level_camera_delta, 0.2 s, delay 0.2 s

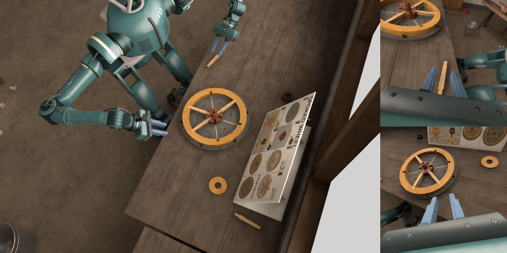R -249 1147 546, 70 71 10, 14 0 -99, 28. L -25 1219 974, -49 64 -59, -77 0 64, 32. Base. Camera 2081, -11 90 43, 99 12 0

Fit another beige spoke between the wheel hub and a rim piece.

R500500500 L495502500500502500500 B500500500
